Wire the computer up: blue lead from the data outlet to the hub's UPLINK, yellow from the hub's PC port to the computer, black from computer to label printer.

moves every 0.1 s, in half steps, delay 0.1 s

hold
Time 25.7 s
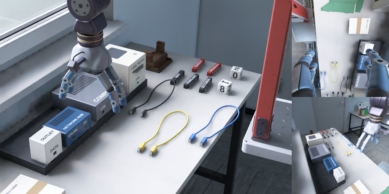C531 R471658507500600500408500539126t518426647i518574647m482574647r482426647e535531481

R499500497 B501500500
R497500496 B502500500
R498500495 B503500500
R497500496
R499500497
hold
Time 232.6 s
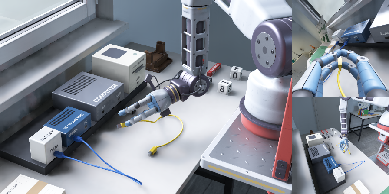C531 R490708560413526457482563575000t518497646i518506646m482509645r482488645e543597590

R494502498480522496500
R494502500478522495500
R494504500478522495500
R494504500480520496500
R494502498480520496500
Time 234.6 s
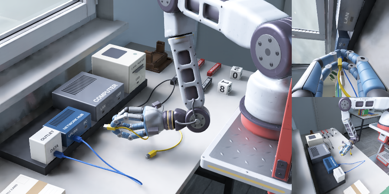C531 R482714560402515512516598510000t518497646i518506646m482509645r482488645e525617582

R493510496479522506500
R494510498482520506500
R495508496486516504500
R496506499492510503500
hold
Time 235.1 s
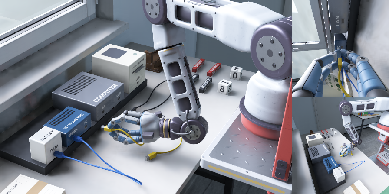C531 R481716559404513524512599494000t518497646i518506646m482509645r482488645e517622576

hold
hold
hold
hold
hold
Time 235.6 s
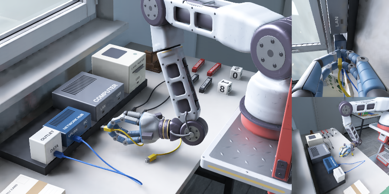C531 R481716559404513525512599494000t518497646i518506646m482509645r482488645e517622576

hold
hold
hold
hold
hold
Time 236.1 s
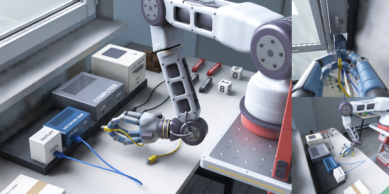C531 R481716559404513525512599494000t518497646i518506646m482509645r482488645e517622576

hold
hold
hold
hold
hold
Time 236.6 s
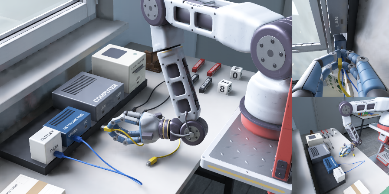C531 R481716559404513525512599494000t518497646i518506646m482509645r482488645e517622576

hold
hold
hold
hold
hold
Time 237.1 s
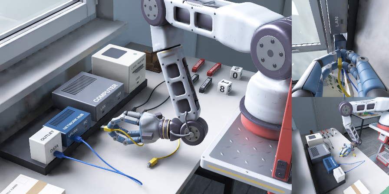C531 R481716559404513525512599494000t518497646i518506646m482509645r482488645e517622576

hold
hold
hold
hold
hold
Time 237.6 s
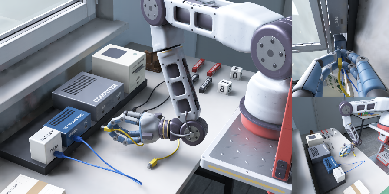C531 R481716559404513525512599494000t518497646i518506646m482509645r482488645e517622576

hold
hold
hold
hold
hold
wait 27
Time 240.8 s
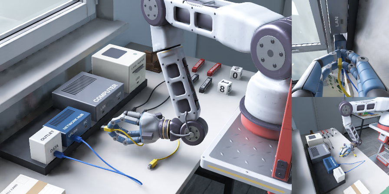C531 R481716559404513525512599494000t518497646i518506646m482509645r482488645e517622576

hold
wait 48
R496502502
R490504505502500501500
R484508507
R482510509502500504500
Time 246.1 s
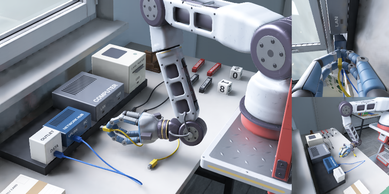C531 R480716560404512525511599494000t518497646i518506646m482509645r482488645e516622575

R481510510502500504500
R481510510502500504500
R481510510502498504500
R481510510
R482508511502500501500
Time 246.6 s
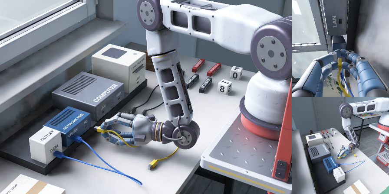C531 R474719563403509524508600496000t518497646i518506646m482509645r482488645e514625573

R481506510
R481504510
R481504510
R485504508
R489504507
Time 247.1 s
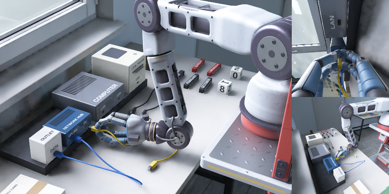C531 R470721565403508524508600496000t518497646i518506646m482509645r482488645e512625571

hold
hold
hold
hold
hold
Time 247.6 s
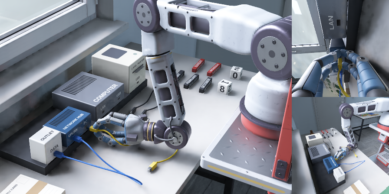C531 R469721566403508524508600496000t518497646i518506646m482509645r482488645e511625571

hold
hold
hold
hold
hold
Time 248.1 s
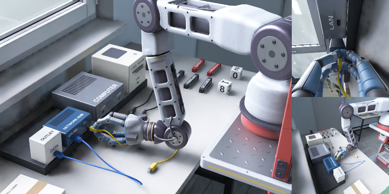C531 R469721566403508524508600496000t518497646i518506646m482509645r482488645e511625571

hold
hold
hold
hold
hold
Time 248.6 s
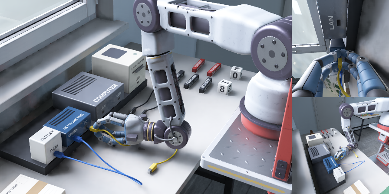C531 R469721566403508524508600496000t518497646i518506646m482509645r482488645e511625571

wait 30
R499500502
hold
hold
R499502502
hold
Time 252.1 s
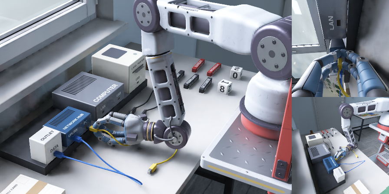C531 R469721566403508524508600496000t518497646i518506646m482509645r482488645e511625571

R496502502
hold
R496500502
hold
hold
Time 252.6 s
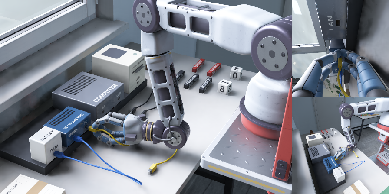C531 R468721566403508524508600497000t518497646i518506646m482509645r482488645e511625571

R499500502
R496500502
R496500502
R496500502
R497500503
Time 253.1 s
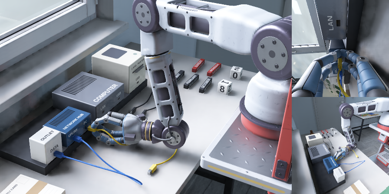C531 R467721567403508524508600496000t518497646i518506646m482509645r482488645e511625571

R497500503
R495502503
hold
R495502503
hold
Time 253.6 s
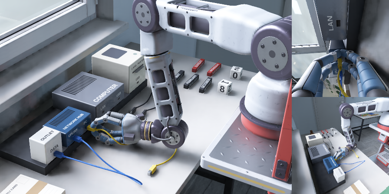C531 R467721567403508524508600496000t518497646i518506646m482509645r482488645e511625571

R495502503
hold
R495500503
hold
R495500503
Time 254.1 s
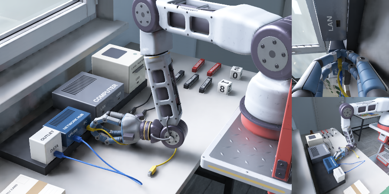C531 R466721567403508524508600496000t518497646i518506646m482509645r482488645e511625570

R495500503
R492500503
R492500503
R490500505
hold
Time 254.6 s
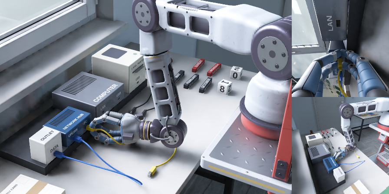C531 R466721567403508524508600496000t518497646i518506646m482509645r482488645e510624570

R490500505
R490500505
R489500507
hold
R489500507r500544467
R490500505
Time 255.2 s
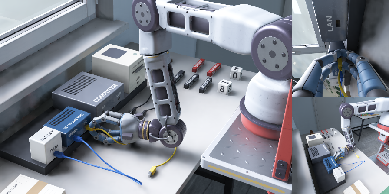C531 R465721568403508524508600496000t518497646i518506646m482509645r482488644e510624570

R490500505
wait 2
R495500503
R496500502
R497500500
R500500500
hold
R501500498
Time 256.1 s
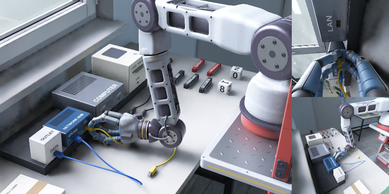C531 R465721568403508524508600496000t518497646i518506646m482510645r482488645e510624570

R501500498
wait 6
Rt500530479i500457465m500459470r500541471
R500498500t500517489i500472482m500472485r500529486
Rt500497499i500498497m500495499r500507499
R502496501t500486501i500511500m500507501r500495502
R513496509i500512500m500508501r500494501
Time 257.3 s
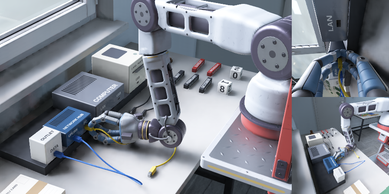C531 R465721568403508524508600496000t518494646i518506646m482511646r482488646e510624570

R525496516m500508500r500493501
R544490519r500496500
R550480516m500501500r500499500
R545466509m500499500
R533456502t500499500i500501500
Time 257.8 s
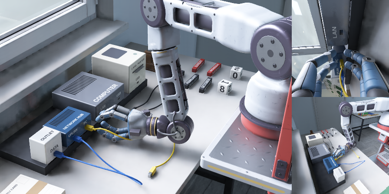C531 R474718571403509525508600496019t518483647i518517646m482519647r482482647e519621578

R529446496503498503500
R529446493505496504500
R520464496
hold
hold
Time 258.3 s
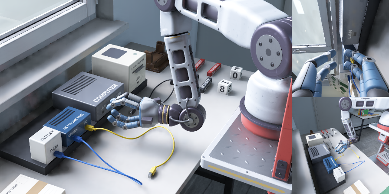C531 R480707570403507523507600498020t518482647i518518646m482518646r482482647e525613582

R500500500
hold
R503500497503498500500
R507498495509494502500
R512498492515488505500
R515494489520484507500
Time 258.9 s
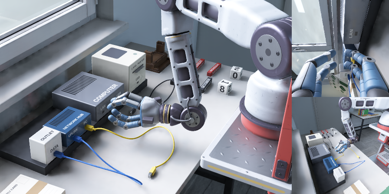C531 R481707570402505521506600502020t518482647i518518646m482518646r482482647e527614583

R519494484525480508500
R521494484528480508500
R521494484528480508500
R520492486526480509500
R521492484525480508500r500499500
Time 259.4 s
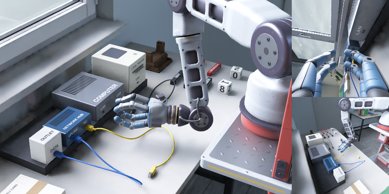C531 R485705565400496505497597524020t518482647i518518646m482518646r482482647e537617588

R523494485525480508500
R520494486525480508500
R517494486526478509500
R519492484526478509500i500501500m500501500
R519492484525480508500
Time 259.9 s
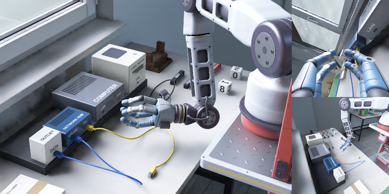C531 R491703561402489486484589543020t518482647i518518646m482518646r482481647e545618592

R520492486526480506500
R517492486526480506500
R519492484526480509500
R519492484526480509500
R519494484526480509500t500499500
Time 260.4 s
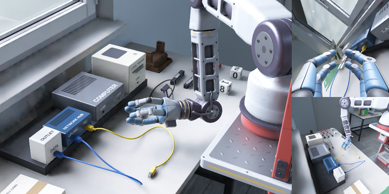C531 R495701557406488469471577557021t518482647i518519646m482519647r482481647e549616593

R517498483525480508500
R517506483525480508500
R517510483526480506500
R517512483528478508500
R516512482526478509500
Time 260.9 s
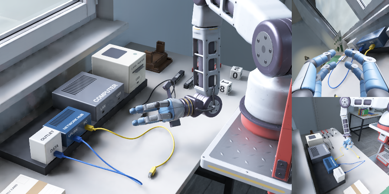C531 R500701552413490451456561566022t518481647i518519646m482519647r482481647e551614594

R516514482525480508500
R517516483525480508500
R518516482525480508500r500499500
R517514480526480509500
R517512480526480509500
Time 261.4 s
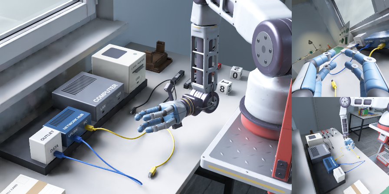C531 R505706547425498434439540568022t518481647i518519646m482519647r482481647e550612593

R516514482526480506500
R516514482526480506500
R517512480525480508500
R517512480526480509500t500499500i500501500m500501500
R517514480526480509500
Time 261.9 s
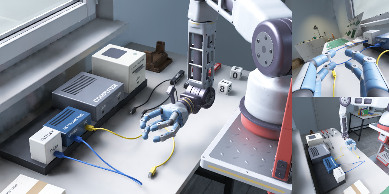C531 R509709542436508424427522564022t518481647i518519646m482519647r482480647e548609593

R517514480526480506500
R517512480526480506500
R513510482523482507500
R512508486518484507500
R508506491510490503500
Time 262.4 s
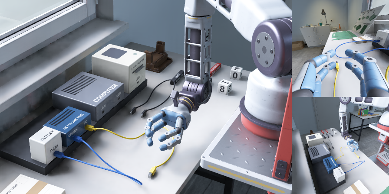C531 R514713537449522417415502553024t518480647i518520646m482520647r482480647e545604591

hold
hold
hold
R498504496
R497508492
R498514487500502500500
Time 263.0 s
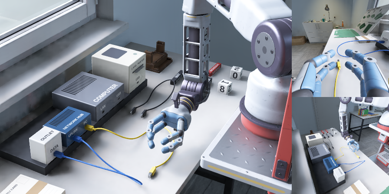C531 R514714535451524416414500550024t518480647i518520646m482520647r482480647e544604591

R497516485
R497518482
R496520483501502498500
R496520483
R496520483500502500500
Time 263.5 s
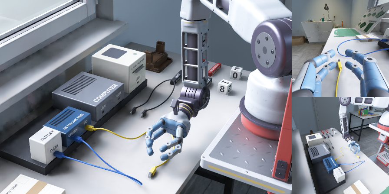C531 R514718532450525417414500552024t518480647i518520646m482520647r482480647e542609590

R496520483
R497522485
R498522487
R498524490
R497520495
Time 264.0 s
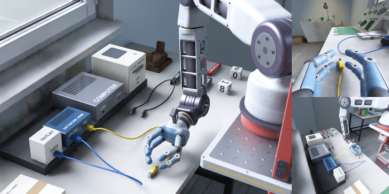C531 R513723528450524417415500552024t518480647i518520646m482520647r482480647e540614590

R497514497
R498506499
hold
hold
R497502500500504500500
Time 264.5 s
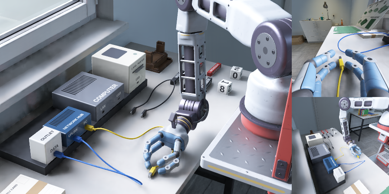C531 R512726527450524417415500552024t518480647i518520646m482520647r482480647e540617590

R497504500500508500500t500501500i500499500m500499500r500501500
R497504500500508500500
R499504502500506500500
R497502500500504500500
hold
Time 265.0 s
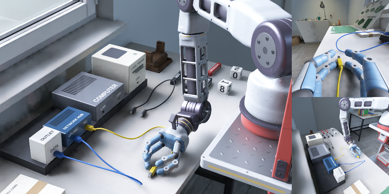C531 R512727527445524420417500556022t518481647i518519646m482519647r482481647e541618590

hold
Rt500502500i500499500m500498500r500502500
Rt500503499i500497499m500496499r500504499
Rt500509497i500488496m500487496r500513496
Rt500501500i500500501m500499500r500501500
Rt500506498i500492498m500492497r500509497
Rt500514494i500480491m500478490r500522489
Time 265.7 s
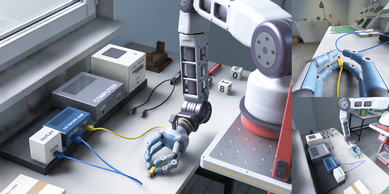C531 R511726527445524420418500557011t518486645i518513645m482514645r482486646e541618590

Rt500527485i500463476m500462476r500538475
Rt500527482i500463471m500458468r500542468
Rt500524484i500468475m500459469r500542468
hold
Ri500469476m500460470
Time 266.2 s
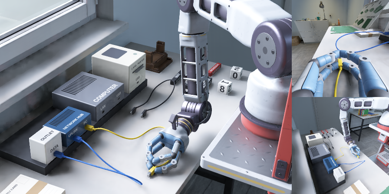C531 R511726527445524420418500557000t518494642i518504641m482510644r482489644e541618590

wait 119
R500498500
R500488500
R502474501
R502460504496502499500
R502450510490506497500
R503444515485510495500
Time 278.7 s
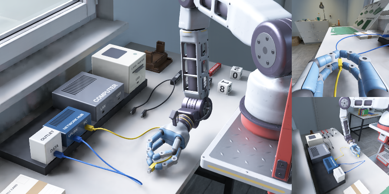C531 R512721528444523420418501558000t518494642i518504641m482510644r482489644e542611590

R507444519481514494500
R507446522480516493500
R507448522478516495500
R505460525478516495500
R502474528478516495500
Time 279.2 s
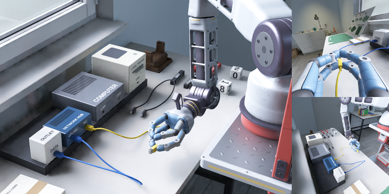C531 R513708533437515424425514565000t518494642i518504641m482510644r482489644e548605592

R500484531478516495500
R499488528478516495500
R499490528477516493500
R499490528477516493500
R501492530478516495500
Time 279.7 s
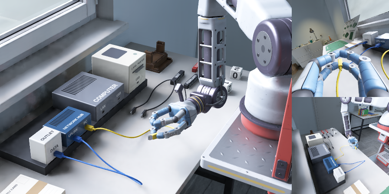C531 R513703540427505432436530570000t518494642i518504641m482510644r482489644e555606594

R501492530480516493500
R500492531480516493500
R500490531478518495500
R499490528477518493500
R501490527477516493500
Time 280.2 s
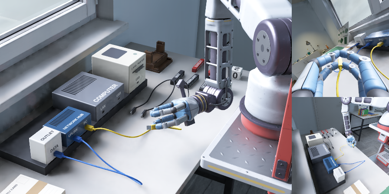C531 R512700549418497443449549571000t518494642i518504641m482510644r482489644e562608596

R499490528478516495500
R499490528478516495500
R501488530480516493500
R501490530478516492500
R501490530477518493500
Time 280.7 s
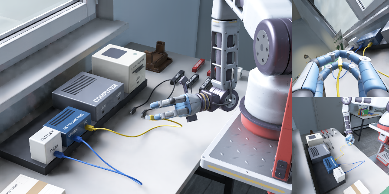C531 R512698556410493456462564567000t518494642i518504641m482510644r482489644e567608597

R499490528478518495500
R498494527480516493500
R492500525480516493500
R487510521477516493500
R483516517478518495500
